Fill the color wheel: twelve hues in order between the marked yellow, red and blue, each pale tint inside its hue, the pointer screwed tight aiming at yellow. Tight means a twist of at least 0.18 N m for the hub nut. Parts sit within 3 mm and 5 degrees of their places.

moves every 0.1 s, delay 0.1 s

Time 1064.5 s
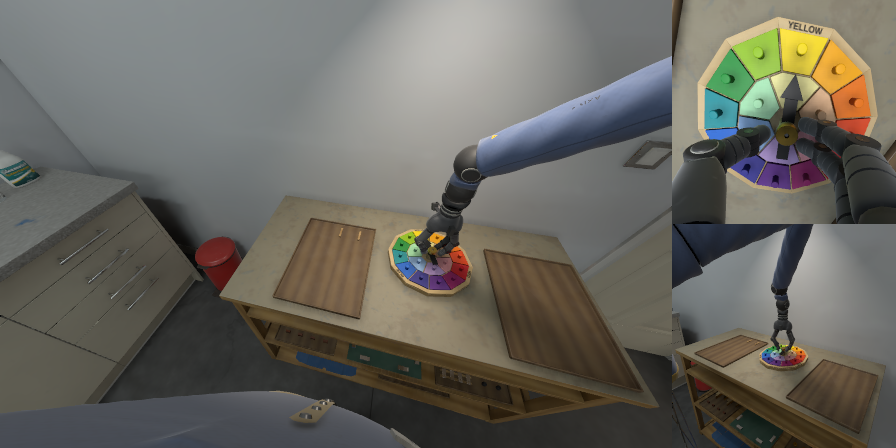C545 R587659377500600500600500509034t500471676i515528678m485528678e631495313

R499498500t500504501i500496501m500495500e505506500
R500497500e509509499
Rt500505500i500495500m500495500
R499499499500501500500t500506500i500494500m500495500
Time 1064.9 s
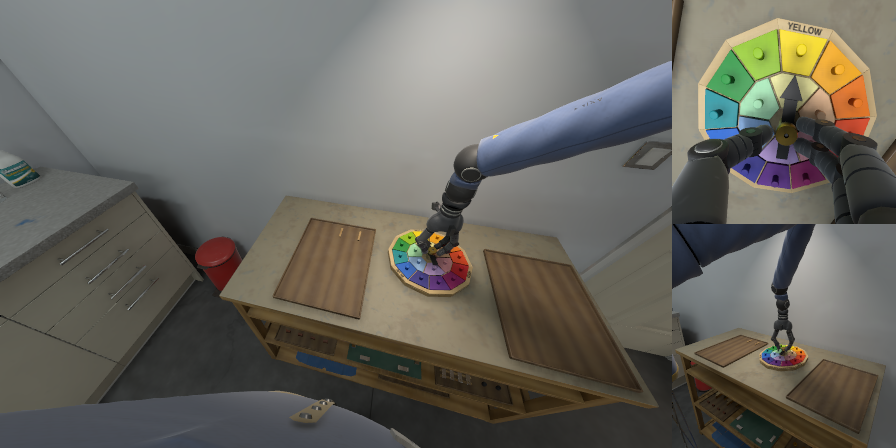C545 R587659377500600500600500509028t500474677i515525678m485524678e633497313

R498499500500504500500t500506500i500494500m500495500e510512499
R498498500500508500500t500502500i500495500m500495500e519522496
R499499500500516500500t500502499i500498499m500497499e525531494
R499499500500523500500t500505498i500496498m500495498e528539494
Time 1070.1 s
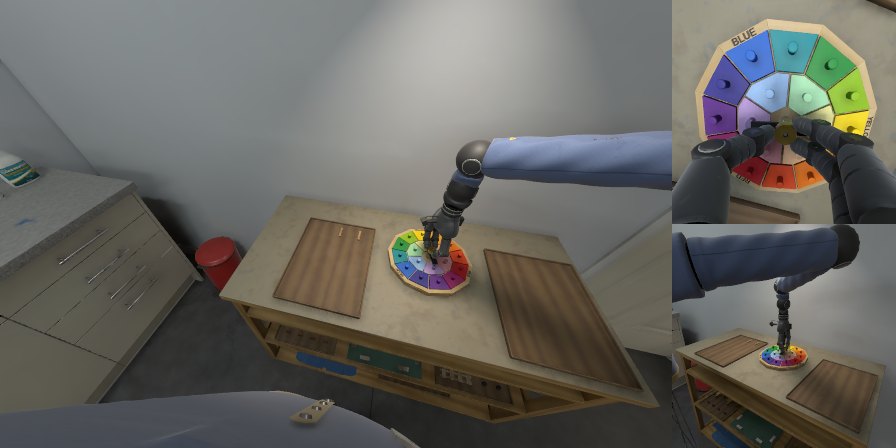C545 R587659377499600500500500600021t500477677i515521678m485520677e657533305

Rt500496500i500504500m500504500
R499498499t500495500i500505500m500506500
hold
Rt500498500
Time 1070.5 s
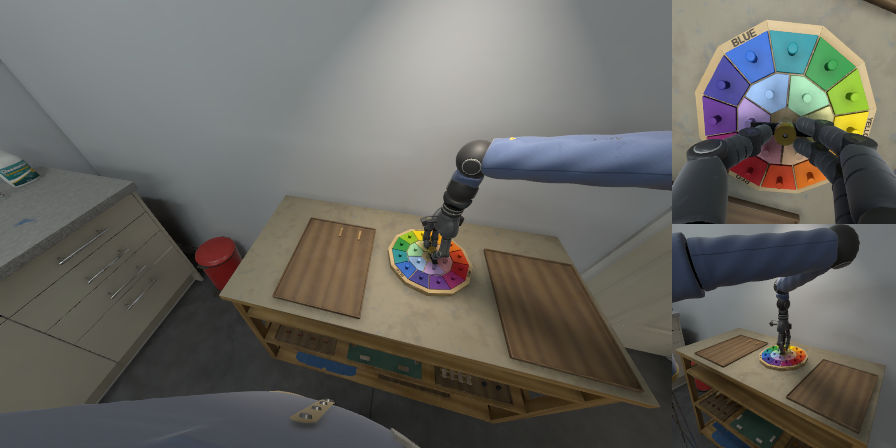C545 R587659377499600500500500600031t500472677i515525678m485525678e657533305

hold
Ri500501500
R499498499500496500500
R499496499500490500500
R499495500500479500500
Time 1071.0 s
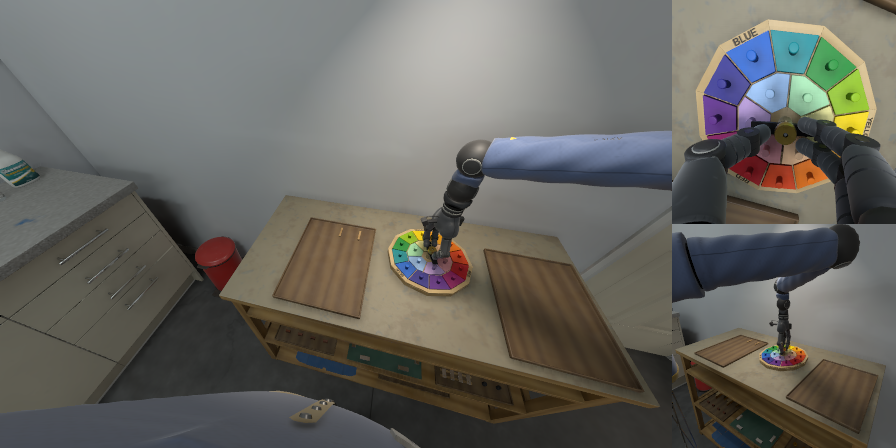C545 R587659377499600500497500600034t500471677i515527678m485527678e657533305

R499497500500464500500e496490502
R500498500500455500500e495487503
R500498500501453500500e495488502
R500498500501453500500e495489502
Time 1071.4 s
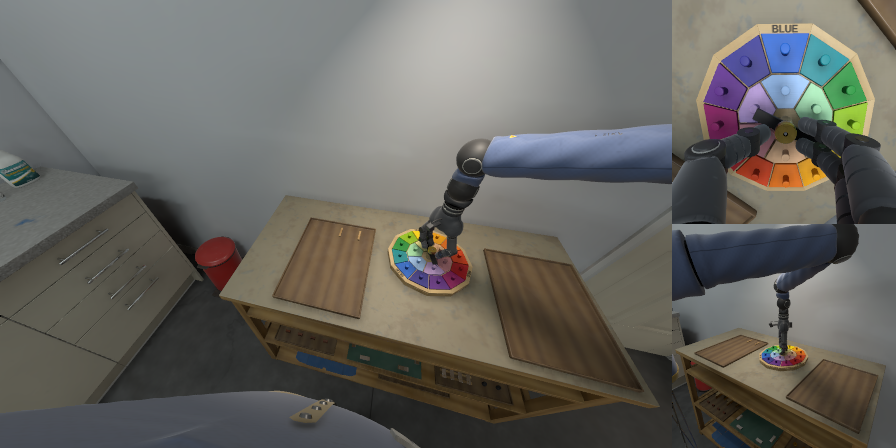C545 R587658377499600499451500587034t500471677i515527678m485527678e656529306

R499499500500453500500e494490503
R499499501500452500500e493489504
R498499502500452500500e493489503
R499498501501453500500e494489503
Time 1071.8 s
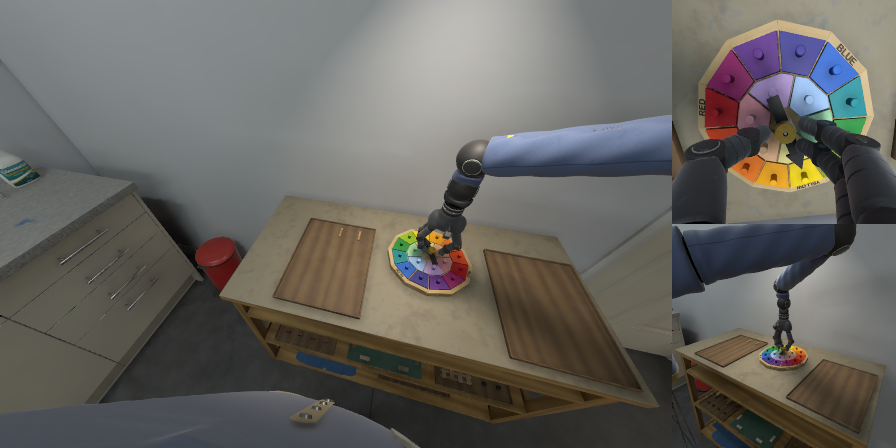C545 R588658378499600499406499533034t500471677i515527678m485527678e653523307

R499498500501452500500e493488503
R498497500500450500500e492487504
R498499499500450500500e491489504
R498498501501451500500e491486503
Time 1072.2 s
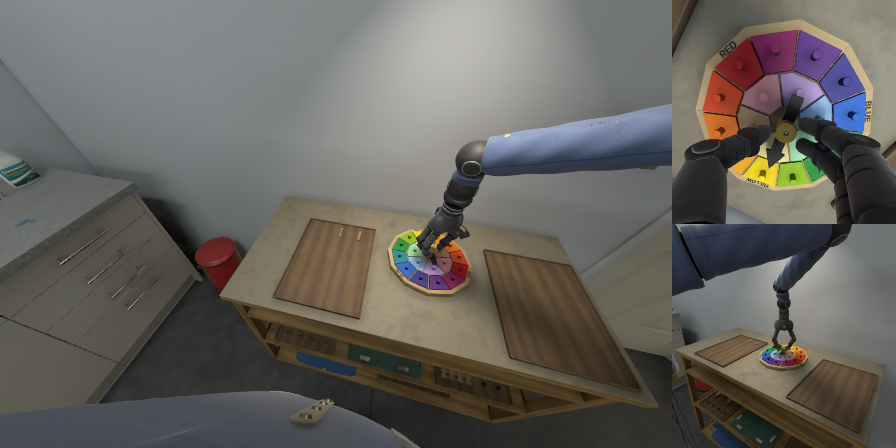C545 R587659378499600499412499452034t500471677i515527678m485527678e649515308

R498499500500450500500e490487504
R498498499500450500500e489487505
R498498500500450500500e489486504
R498498500501450500500e488486504
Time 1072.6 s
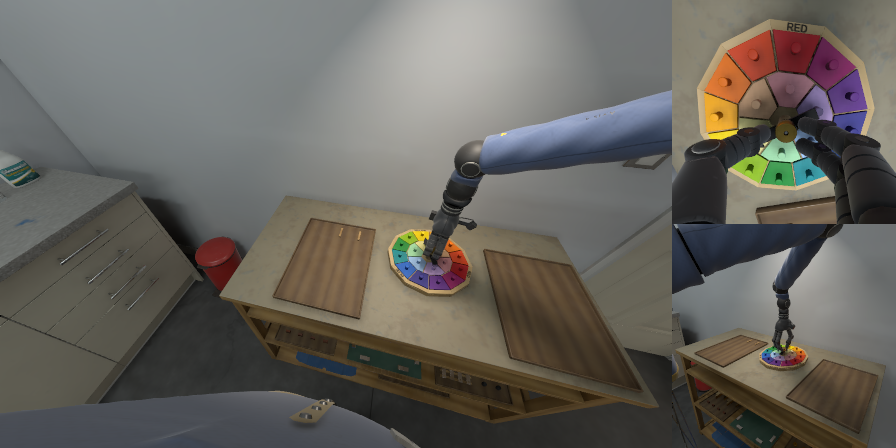C545 R587659378500600499460499408034t500471677i515527678m485527678e645510309

R497498499501450500500e488486504
R498498498500451500500e487487504
R498499498500451500500e486487504
R498499498500450500500e486487504
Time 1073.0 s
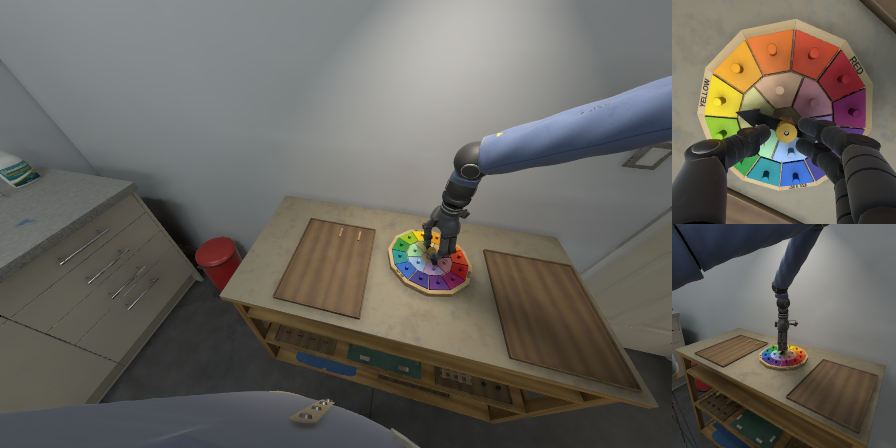C545 R587658378500600499543499410034t500471677i515527678m485527678e637500312

R498498499500450500500e486486504
R498499498500450500500e486487505
R499498498500450500500e485487504
R500498499500454501500e487490504
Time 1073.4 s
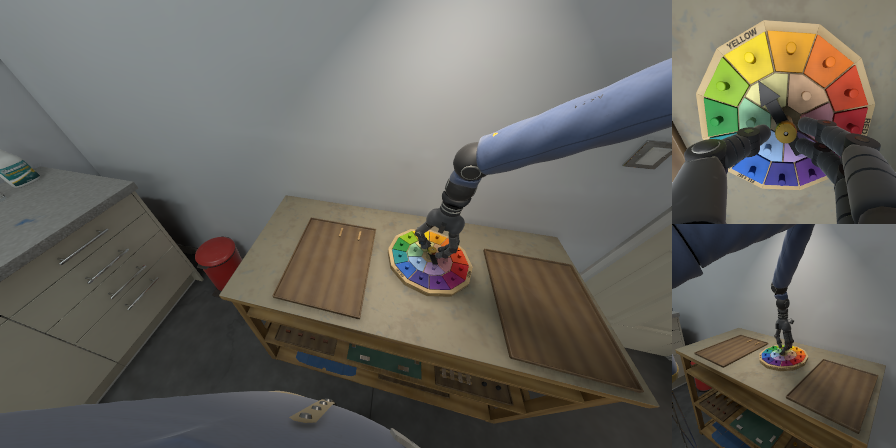C545 R587658377500600500593499464034t500471677i515528678m485527678e630494313

R500501499500466501500e499502502
R499502499501480500500e509511501
R499503499500491500500e508512501
R499500500
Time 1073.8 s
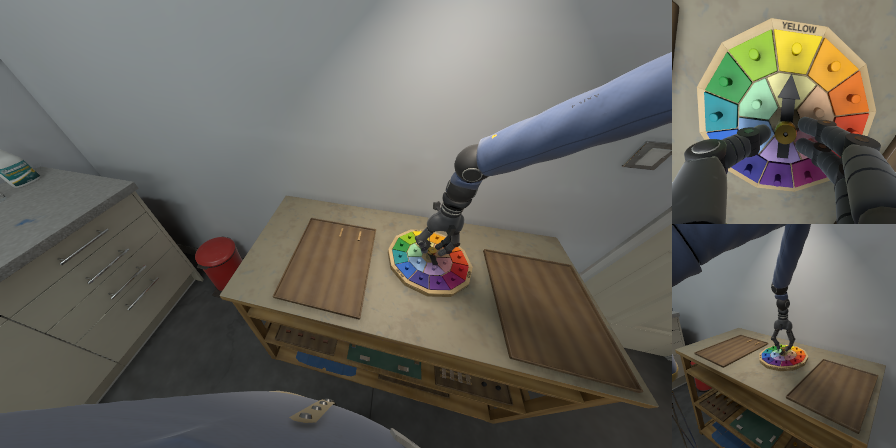C545 R587660377500600500600500508034t500471677i515528678m485527678e631495313

hold
hold
R498498499t500506499i500496500m500496500e505506500
Re508509499
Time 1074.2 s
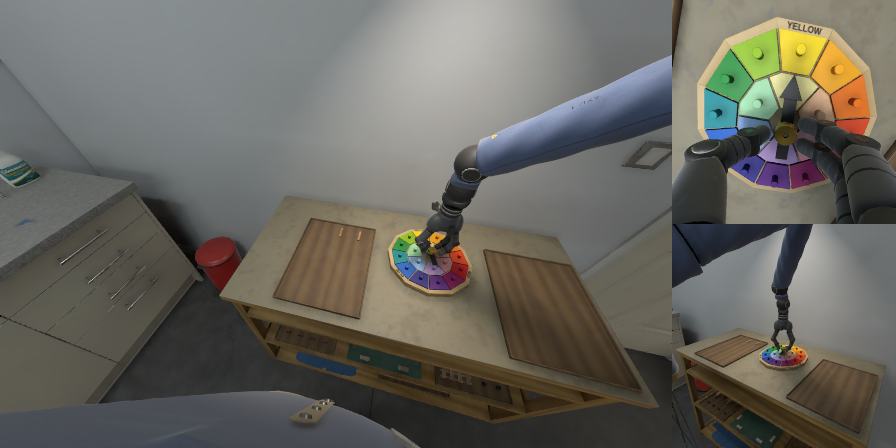C545 R587660377500600499600500509034t500471677i515528678m485527678e631495313

Rt500505500i500496500
Rt500504500i500496500m500496500
R498498499500503499500t500504500i500496500m500496500e506508500
R498498499500508499500t500499500i500496500m500496500e513515498
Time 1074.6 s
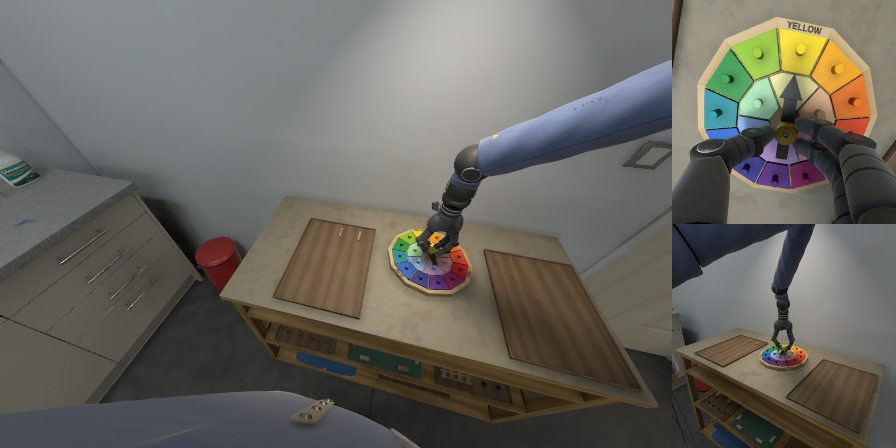C545 R587659377500600499600501509024t500477676i515523678m485523678e633496313

R498498500500515500500t500501500i500499500m500499500e522525495
R498499500500521500500t500504499i500497499m500498499e529535493
R498499500500525500500t500506498i500496498m500496498e532544493
R498499500500527500500e527540494
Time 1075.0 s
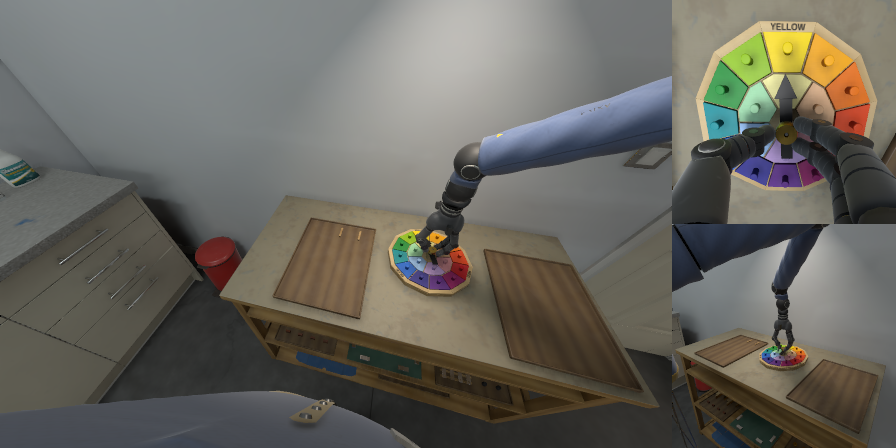C545 R587659377500600500599500488021t500478677i515522678m485522678e642505310

R499499500500528500500t500506498i500495499m500495499e515526497
R498499500500529499500m500496499e507516499
R498498499500529499500e505513499
R499499499500528500500e505511499
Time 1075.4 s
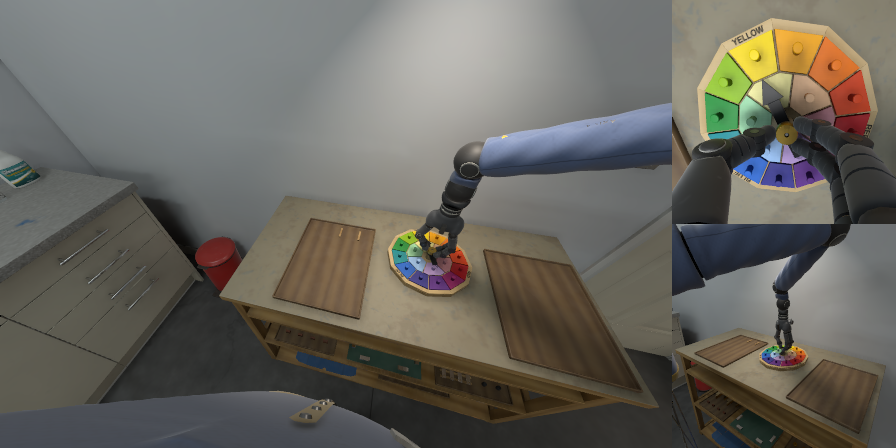C545 R586659377500600500585500448020t500479676i515521678m485521678e649517308

R499499499500528500500
R499499499500528500500
R499499499500528500500
R499499499500529500500
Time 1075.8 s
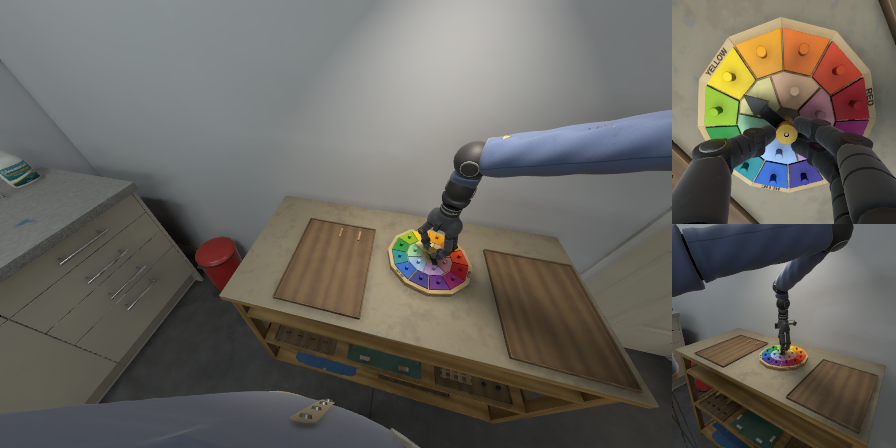C545 R587659378500600500551500414020t500479676i515521678m485521678e652522307

R498499499499529500500
R498499499499528500500e502509501
R498499499500528500500e502507500
R498499499500528500500
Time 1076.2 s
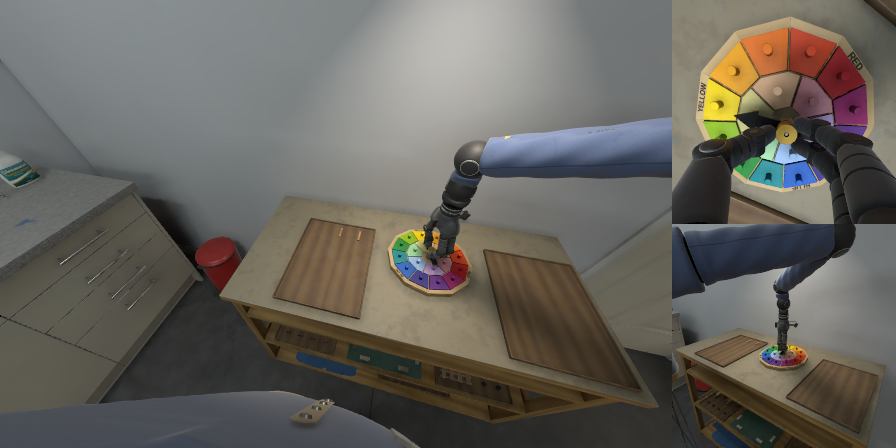C545 R587659378500600499516499401020t500479676i515521678m485521677e653525307

R499499499500528500500
R499499499500529500500
R498499499500529500500
R498499499500528500500e499501501
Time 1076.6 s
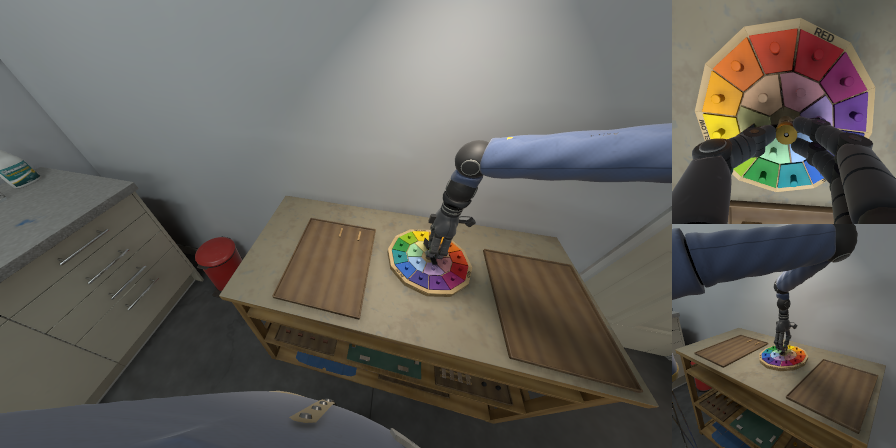C545 R587659378499600500467500406020t500479676i515521678m485521677e656530306

R498499499499528500500e498498502
R498499499499528500500e501504500
R498499499500528500500
R498499498500528500500
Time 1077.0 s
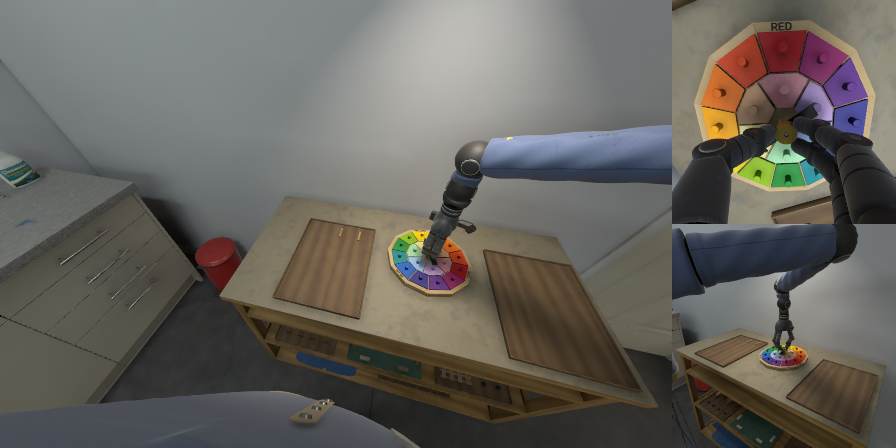C545 R587660378499600499435499424020t500478676i515521678m485520677e655530306

R498499498500529500500
R498499498500529500500
R498498499500528500500i500496498m500498500e501507500
R498499499500528500500
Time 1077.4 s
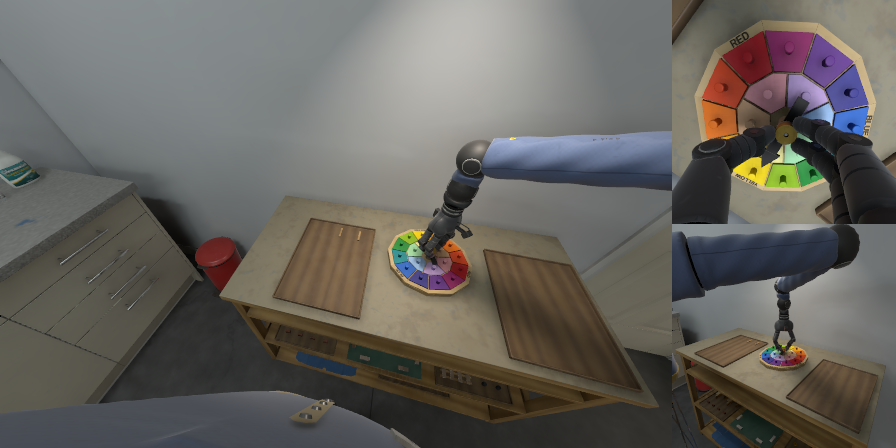C545 R587659378499600500409499459020t500478676i515521678m485520677e657533305

R498499499500528500500
R498499499500528500500
R498498499499528500500e498498502
R498498499499528500500e495489503
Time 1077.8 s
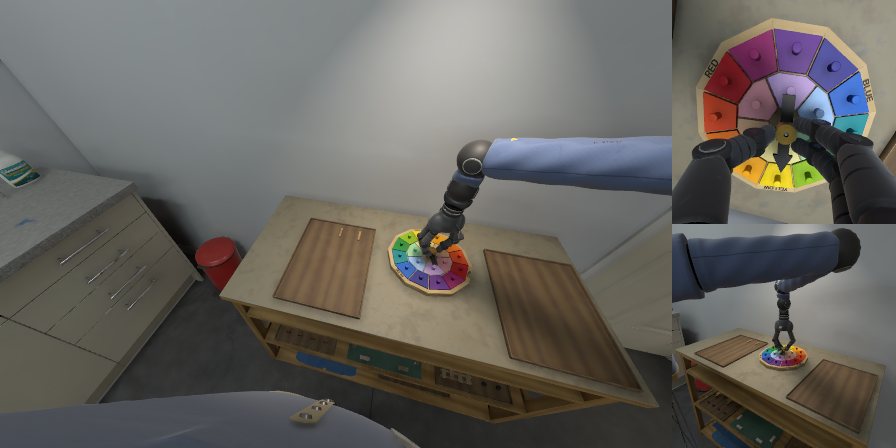C545 R588659378499600500400499501020t500478676i515521678m485520678e658536304

R498498499500529499500e498495501
R498498499500529500500e502505499
R498498499500528500500e503509499
R498499499500528500500e503509499
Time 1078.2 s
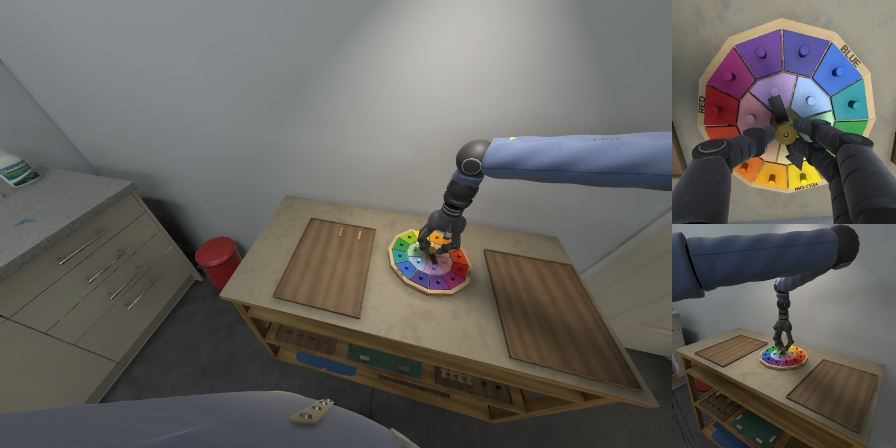C545 R588659377500600500410500543020t500478677i515521678m485520678e658534305

R497498500500528500500e500499500
R498498500500528500500e497491501
R498498500500528500500e499497500
R498498500500529500500e502505499
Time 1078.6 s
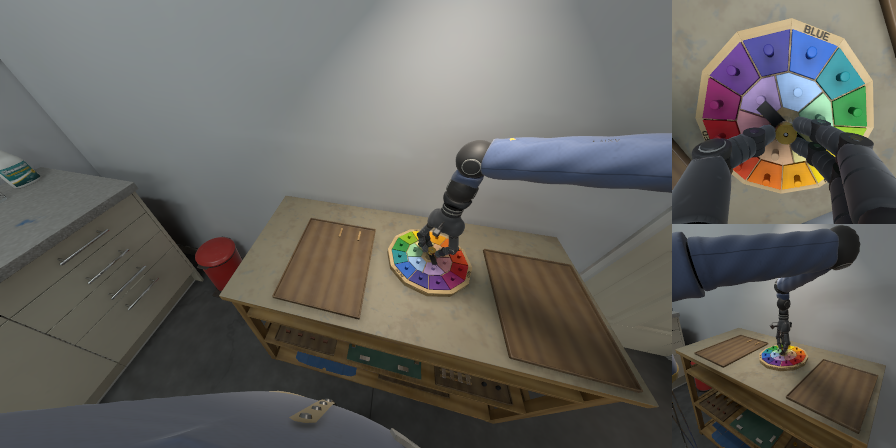C545 R587659377499600500436500577020t500478677i515521678m485520678e657533305

R498498500500529500500e503509499
R498499499500528500500e503509499
R498498500500525500500
R498498500500522499500
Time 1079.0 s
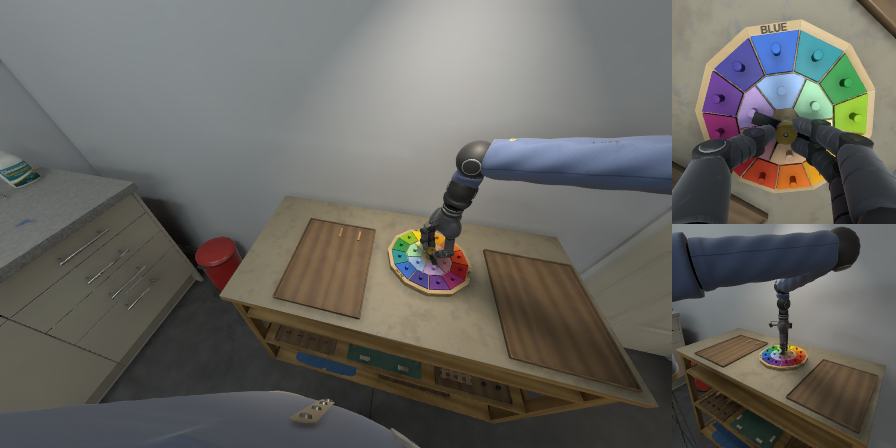C545 R587660377499600500479500598020t500478677i515521678m485520678e658537305

R498499500500515499500e500502500
R498498500500509500500e499495500
R499498500e500496499
R499498500500501500500t500506498i500498500m500498499e501499499
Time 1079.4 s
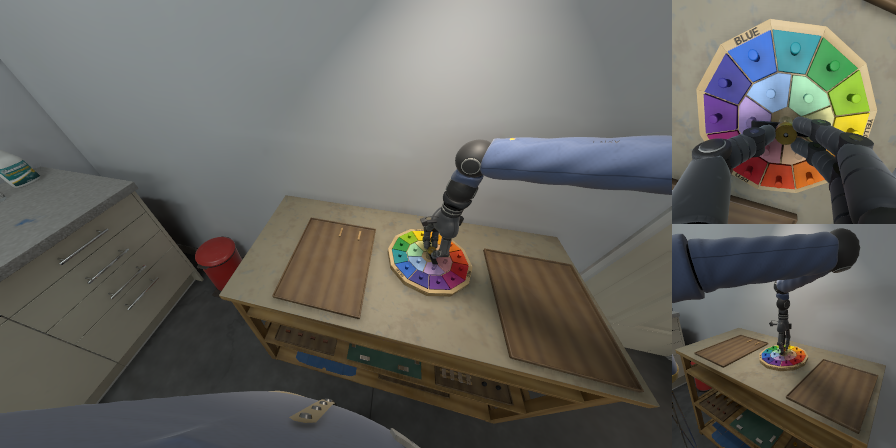C545 R587659377500600500499500600020t500478677i515520677m485520678e658535305

Rt500505498m500499499
Rt500506498m500498499
Rt500505498
Rt500502500i500499500m500499500
Rt500499500i500501500m500501500
Rt500498500i500503500m500502500
Rt500497500i500504500m500504500
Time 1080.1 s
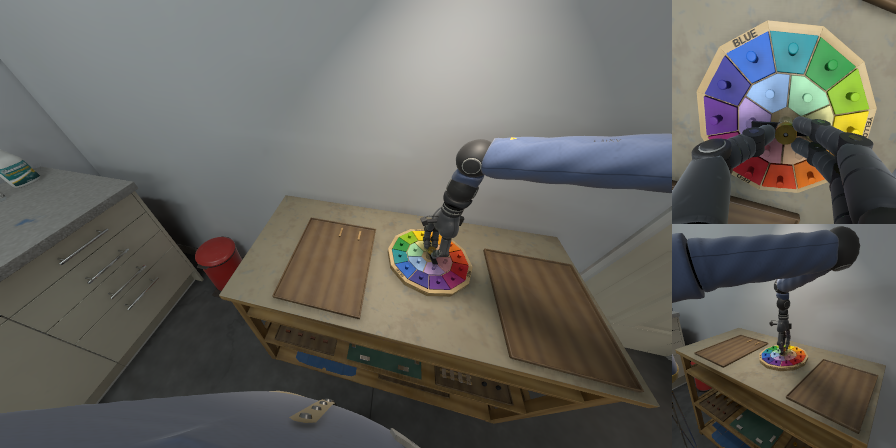C545 R587659377499600500500500600021t500477677i515521678m485521678e658534305

R499499499t500496500i500505500m500505500
Rt500495500i500504500m500505500
Ri500503500
Rt500499499
